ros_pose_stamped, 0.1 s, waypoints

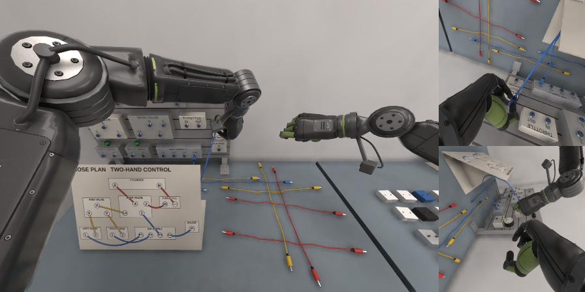R 523 -243 1163, 70 12 -70, 0 98 18, 13, tips 17 27 106, 17 67 108, 7 43 74, -10 41 66, -21 39 59. L 573 10 1169, 67 61 -43, 2 56 83, 4, tips 17 -32 107, 19 -56 108, 7 -45 63, -10 -43 56, -22 -42 51. Base. Head 0 37. Camera 110 -3 1445, 80 0 -61, 0 -100 0
right_pose: {position: {x: 0.5232, y: -0.2433, z: 1.1632}, orientation: {x: 0.037, y: 0.921, z: 0.083, w: 0.379}}
right_gripper: {position: 0.0130}
right_thumb: {thumb_x: 0.0172, thumb_y: 0.0271, thumb_z: 0.1064}
right_index: {index_x: 0.0173, index_y: 0.0669, index_z: 0.1076}
right_middle: {middle_x: 0.0067, middle_y: 0.0433, middle_z: 0.0740}
right_ring: {ring_x: -0.0096, ring_y: 0.0407, ring_z: 0.0665}
right_little: {little_x: -0.0209, little_y: 0.0394, little_z: 0.0591}
left_pose: {position: {x: 0.5727, y: 0.0100, z: 1.1694}, orientation: {x: 0.177, y: 0.826, z: 0.435, w: 0.314}}
left_gripper: {position: 0.0036}
left_thumb: {thumb_x: 0.0169, thumb_y: -0.0319, thumb_z: 0.1067}
left_index: {index_x: 0.0185, index_y: -0.0558, index_z: 0.1084}
left_middle: {middle_x: 0.0065, middle_y: -0.0452, middle_z: 0.0630}
left_ring: {ring_x: -0.0100, ring_y: -0.0432, ring_z: 0.0563}
left_little: {little_x: -0.0220, little_y: -0.0420, little_z: 0.0514}
base: {forward: 0.0000, left: 0.0000, turn_left: 0.000}
head: {pan: 0.000, tilt: 0.649}

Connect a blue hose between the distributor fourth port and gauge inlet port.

right_pose: {position: {x: 0.5231, y: -0.2429, z: 1.1634}, orientation: {x: 0.037, y: 0.921, z: 0.083, w: 0.379}}
right_gripper: {position: 0.0138}
right_thumb: {thumb_x: 0.0166, thumb_y: 0.0268, thumb_z: 0.1071}
right_index: {index_x: 0.0176, index_y: 0.0675, index_z: 0.1078}
right_middle: {middle_x: 0.0067, middle_y: 0.0437, middle_z: 0.0734}
right_ring: {ring_x: -0.0097, ring_y: 0.0406, ring_z: 0.0649}
right_little: {little_x: -0.0212, little_y: 0.0395, little_z: 0.0590}
left_pose: {position: {x: 0.5738, y: 0.0051, z: 1.1471}, orientation: {x: 0.177, y: 0.825, z: 0.436, w: 0.312}}
left_gripper: {position: 0.0006}
left_thumb: {thumb_x: 0.0162, thumb_y: -0.0340, thumb_z: 0.1053}
left_index: {index_x: 0.0196, index_y: -0.0497, index_z: 0.1052}
left_middle: {middle_x: 0.0065, middle_y: -0.0443, middle_z: 0.0639}
left_ring: {ring_x: -0.0101, ring_y: -0.0425, ring_z: 0.0568}
left_little: {little_x: -0.0210, little_y: -0.0411, little_z: 0.0524}
base: {forward: -0.0003, left: 0.0003, turn_left: 0.000}
head: {pan: -0.012, tilt: 0.649}
